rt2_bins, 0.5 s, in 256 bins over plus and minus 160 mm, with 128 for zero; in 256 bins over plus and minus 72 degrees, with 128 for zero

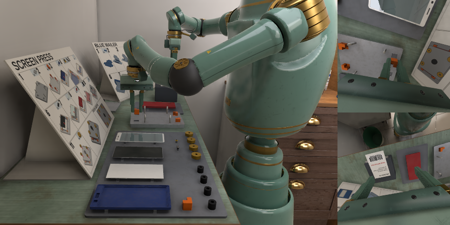R 340 -300 183, 0 0 -100, 0 100 0, 110. L 486 13 62, 0 0 -100, 100 6 0, 17. Base. Camera 429 876 334, -6 -95 -31, -100 5 5

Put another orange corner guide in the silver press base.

0 128 128 128 128 128 128 0 128 129 117 128 128 128 227 128 128 128
